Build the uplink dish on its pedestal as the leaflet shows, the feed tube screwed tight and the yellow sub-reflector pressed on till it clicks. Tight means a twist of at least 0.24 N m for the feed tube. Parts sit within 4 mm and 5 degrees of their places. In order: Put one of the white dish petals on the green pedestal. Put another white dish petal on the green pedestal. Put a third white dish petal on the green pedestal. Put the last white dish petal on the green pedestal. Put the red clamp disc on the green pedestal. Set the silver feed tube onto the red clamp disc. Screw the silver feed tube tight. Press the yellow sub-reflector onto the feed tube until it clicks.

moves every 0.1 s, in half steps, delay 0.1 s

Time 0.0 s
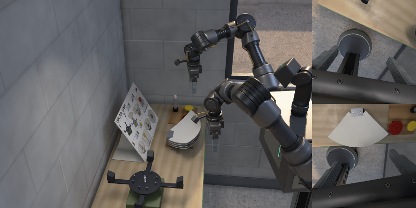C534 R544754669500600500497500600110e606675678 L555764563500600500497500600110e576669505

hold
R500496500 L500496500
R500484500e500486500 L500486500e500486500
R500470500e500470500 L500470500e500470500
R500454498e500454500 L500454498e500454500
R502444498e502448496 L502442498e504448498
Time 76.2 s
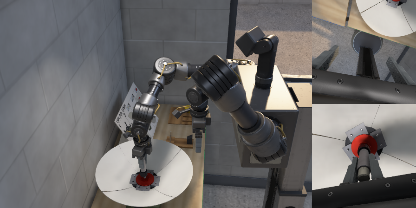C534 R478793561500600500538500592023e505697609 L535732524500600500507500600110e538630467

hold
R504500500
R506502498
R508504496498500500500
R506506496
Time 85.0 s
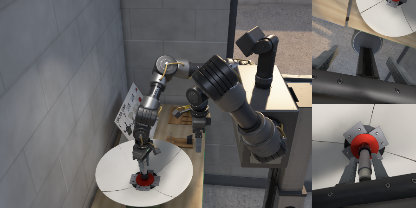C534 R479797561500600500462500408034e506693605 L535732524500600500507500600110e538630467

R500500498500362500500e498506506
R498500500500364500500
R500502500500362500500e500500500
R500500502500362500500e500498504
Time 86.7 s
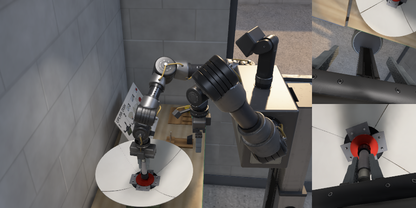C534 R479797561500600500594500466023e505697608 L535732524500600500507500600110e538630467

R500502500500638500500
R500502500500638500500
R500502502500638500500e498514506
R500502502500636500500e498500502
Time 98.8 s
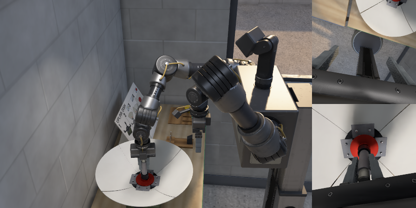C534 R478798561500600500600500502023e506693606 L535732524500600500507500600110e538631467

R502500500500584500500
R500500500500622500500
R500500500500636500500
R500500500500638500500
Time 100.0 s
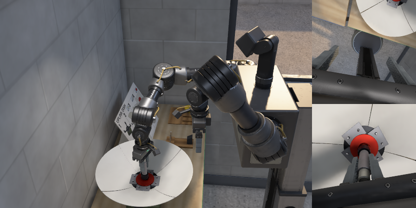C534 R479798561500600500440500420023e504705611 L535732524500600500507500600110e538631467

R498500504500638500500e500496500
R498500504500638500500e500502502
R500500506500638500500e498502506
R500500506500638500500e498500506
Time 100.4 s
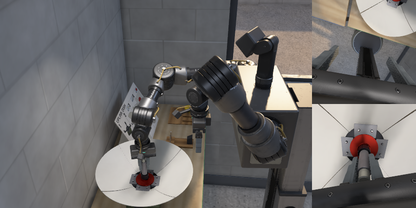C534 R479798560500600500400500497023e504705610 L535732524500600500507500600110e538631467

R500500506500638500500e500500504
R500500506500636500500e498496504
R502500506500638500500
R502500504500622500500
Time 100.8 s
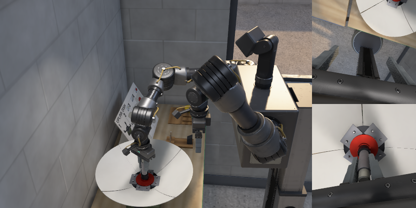C534 R478798561500600500435500576023e504705611 L535732524500600500507500600110e538630467

R502500504500598500500e498522508
R502500504500582500500
R502500502500570500500e503544512
R502500504500548500500
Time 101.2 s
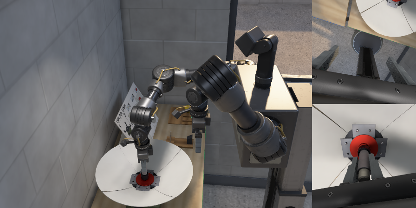C534 R478798561500600500500500600023e504709612 L535732524500600500507500600110e538630467

hold
hold
hold
hold
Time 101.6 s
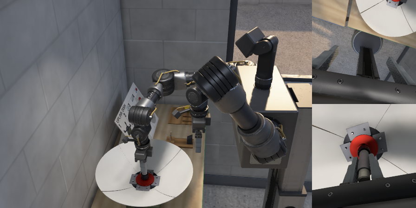C534 R478798561500600500521500598023e504714613 L535732524500600500507500600110e538631467

R502500502500498500514
R502500502500498500511
hold
hold
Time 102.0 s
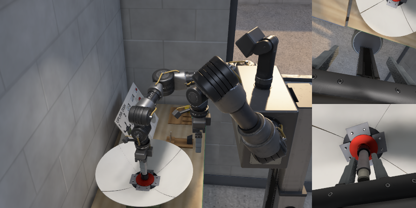C534 R478798561500600500521500598037e504714613 L535732524500600500507500600110e538631467

R502500498500472500500e502482500
R502500500500426500500e500456494
R500498500500384500500
R500500502500366500500e499450490
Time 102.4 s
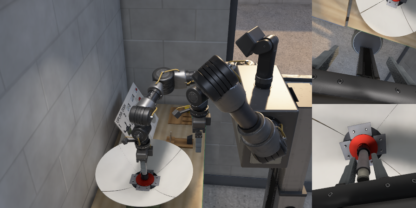C534 R479798561500600500502500600034e504710612 L535732524500600500507500600110e538630467

R500498500500364500500
R500498500500362500500
R500500500500362500500
R500500500500362500500
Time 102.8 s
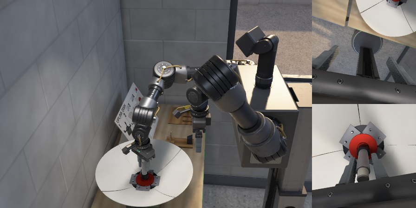C534 R479798561500600500424500565034e504702610 L535732524500600500507500600110e538630467

R502500500500364500500
R500498500500364500500
R500500500500364500500
R500500500500364500500
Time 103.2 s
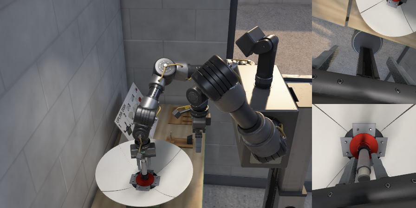C534 R479798561500600500402500481034e505697608 L535732524500600500507500600110e538630467

R500500500500364500500e503484490
R500498500500364500500e500498500
R500500500500364500500e498508506
R500500500500364500500e498506506
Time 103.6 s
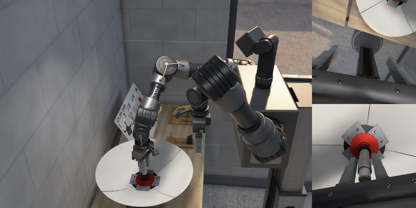C534 R479798561500600500454500411034e506694606 L535732524500600500507500600110e538630467

R500502500500364500500
R500500500500362500500e500498502
R502500500500362500500e500500502
R502498500500362500500e498506508
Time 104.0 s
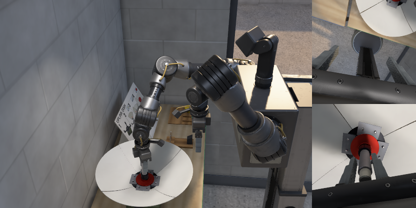C534 R478798561500600500541500409034e506694605 L535732524500600500507500600110e538630467

R500498500500364500500
R500498500500364500500e500498502
R500500500500390500466
R500500500498436500500
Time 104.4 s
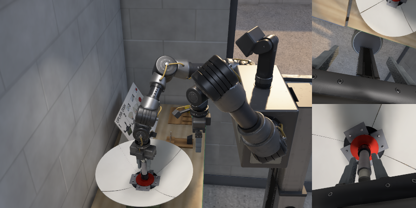C534 R479798561500600500597500474034e506693605 L535732524500600500507500600110e538630467

hold
hold
hold
hold
R502498502500528500500
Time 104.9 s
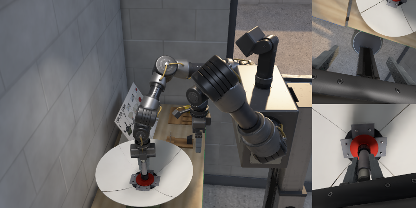C534 R478798561500600499600500503023e506693606 L535732524500600500507500600110e538630467

R502498502500574500500
R502498502500616500500
R502498500500634500500
R500498500500638500500
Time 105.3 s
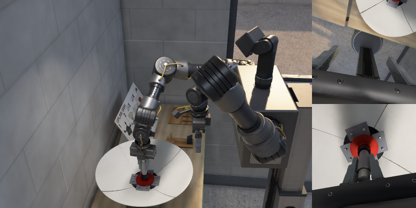C534 R479798561500600500593500464023e505696608 L535732524500600500507500600110e538631467

R500498500500638500500
R500498502500638500500
R500500502500636500500e498524508
R498500502500638500500e500514502
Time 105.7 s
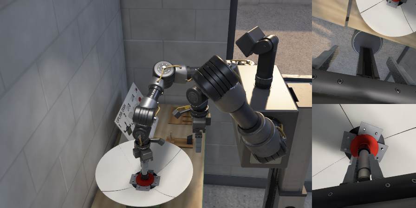C534 R479798561499600500529500404023e504704611 L535732524500600500507500600110e538630467

R498500504500638500500e500502500
R498500504500638500500e498504502
R500500504500638500500e498496502
R500500504500638500500e498496502
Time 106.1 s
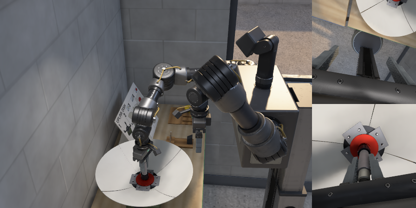C534 R479798561500600500444500417023e504706611 L535732524500600500507500600110e538631467

R500500504498638500500e500494504
R500500506498638500500e500500504 Le502500498
R500500506500638500500e498500504
R500500506500638500500e498500504
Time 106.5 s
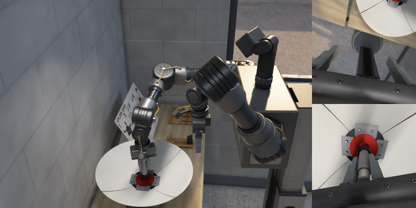C534 R479798560500600500400500492023e504705610 L535732524500600500507500600110e538631467

R502500504500638500500e500502502
R502500504500638500500e498502504
R502500504500638500500e500504504
R502500504500624500500
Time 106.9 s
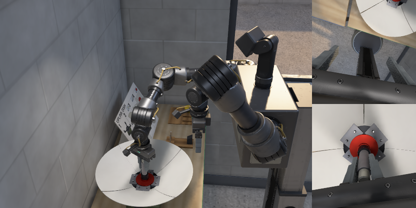C534 R478798561500600500432500573023e504706610 L535732524500600500507500600110e538630467

R502500504500598500500
R502500504500580500500
R500500502500572500500e500532508
R500500502500558500500e503546512
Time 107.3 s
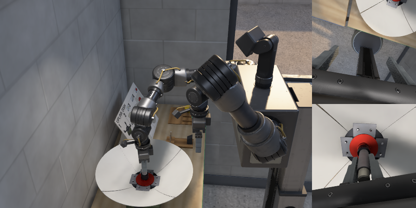C534 R479798561500600500494500600024e504709611 L535732524500600500507500600110e538630467

R500500502500534500500
hold
hold
hold
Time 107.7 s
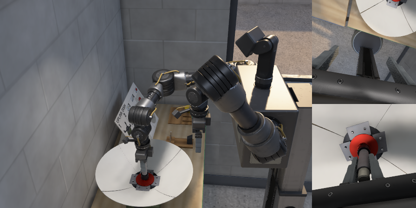C534 R479798561500600500520500598024e504714613 L535732524500600500507500600110e538630467

R500500502500502500514
R500500502500502500513
hold
hold
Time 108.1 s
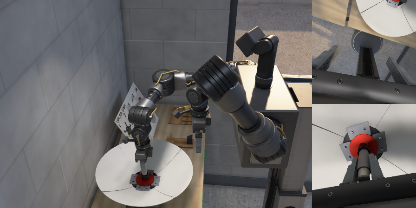C534 R479798561500600500520500598024e504714613 L535732524500600500507500600110e538630467

R500498498500494500500
R500478498500466500500e500458498
R500452500500440500536e498412498
R502416504500436500500e504372500
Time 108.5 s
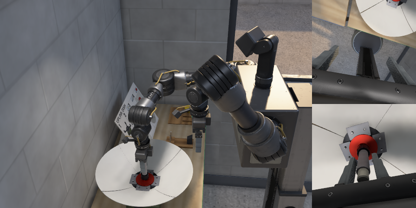C534 R479797561500600500514500599036e504713613 L535732524500600500507500600110e538630467

R507394512500448500500e511374513
R514384539500468500500e515392547
R524394571500482500500e521402577
R536424608e527420615
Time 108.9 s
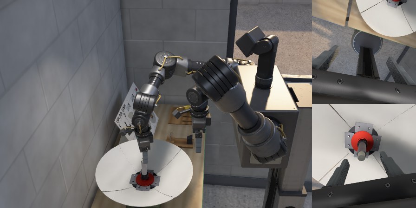C534 R480780563500600500479500598072e506690615 L535732524500600500507500600110e538630467

R546458632e530452632
R553488645500504498500e535482644
R553504643500508498500e541498642
R552516641500512498500e548506639
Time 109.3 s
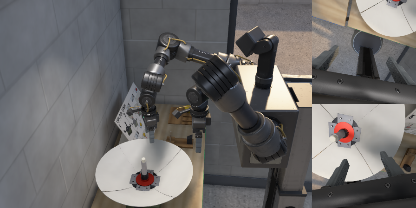C534 R487769586499600500476500597072e511679639 L535732524500600500507500600110e538630467

R554522637500516498500
R554532637500522498500
R554540637502526500500
R552546637502530500500e575536616
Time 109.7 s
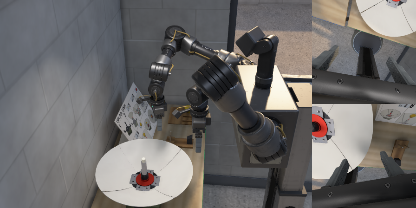C534 R497773612500600499486501599072e521682664 L535732524500600500507500600110e538630467

R552550635502530500500e583538609
R550552635e592538605
R548552633500504500500e598542594
R546554633500494500500e603550588
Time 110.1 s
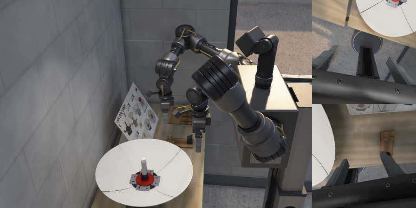C534 R507782638500600500503500600072e536689685 L535732524500600500507500600110e538630467

R546554630500490500500
R548556631502490500500
R546556632502490500500
R546558628502492500500
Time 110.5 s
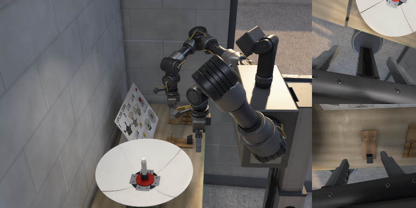C534 R516793663500600499498501600072e556699701 L535732524500600500507500600110e538630467

R546562626500492500500
R548562625500492500500
R548562627500490500500
R548562629502492502500
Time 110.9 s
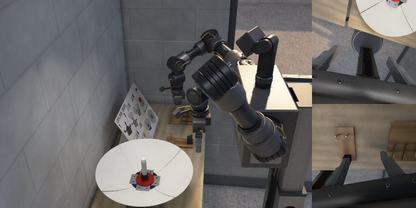C534 R525804687500600499493501600072e574706708 L535732524500600500507500600110e538630467

R548562629502492502500
R548562627502494502500
R548564625502494500500
R545566624
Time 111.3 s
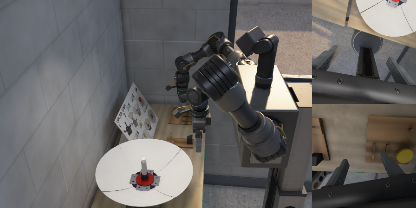C534 R534816712500600499487501599072e583711710 L535732524500600500507500600110e538630467

R543564620
R536554604500498502500e482538493
R529544586e479540491
R520532561e481534491
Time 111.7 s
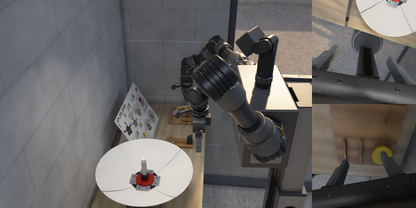C534 R543828734501600499486501599072e581716709 L535732524500600500507500600110e538630467

R510520537e484522493
R503510518e490514497
hold
hold
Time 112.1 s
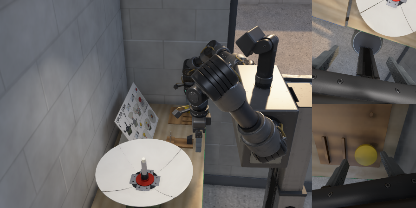C534 R546833744500600499485501599072e578721708 L535732524500600500507500600110e538630467

hold
hold
hold
R498510504502500500500
R498520506
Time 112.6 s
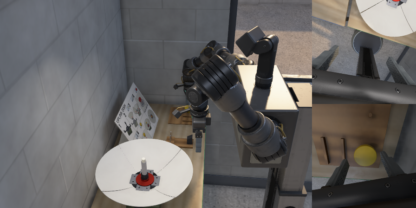C534 R546833744500600500485500599072e578722708 L535732524500600500507500600110e538630467

R500530506
R502532504
R500528502
R500518500
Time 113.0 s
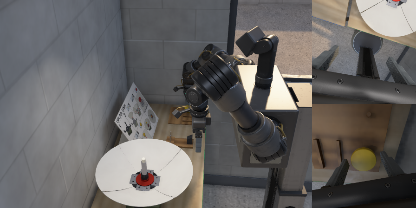C534 R546839745500600500485500599072e575726706 L535732524500600500507500600110e538630467

hold
R500502500
R500500500
R500500500500500500460
R500500500500500500460
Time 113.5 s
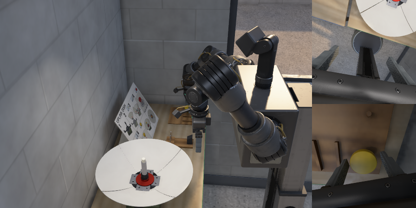C534 R546840745500600500485500599072e574728706 L535732524500600500507500600110e538630467

R500500500500500500460
R500500500500500500460
R500500500500500500490
R500500500500500500490
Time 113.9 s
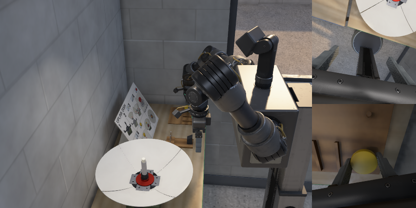C534 R545840745500600500485500599054e574728706 L535732524500600500507500600110e538630467

R500490498500500500490
R502474498
R500458498
R500454498
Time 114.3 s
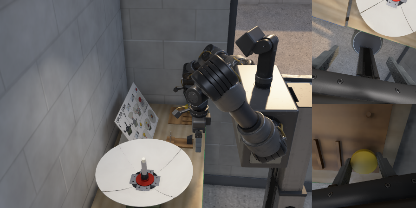C534 R545839745500600500485500599054e575726706 L535732524500600500507500600110e538630467

R500464500
R500482500
R500494500
hold
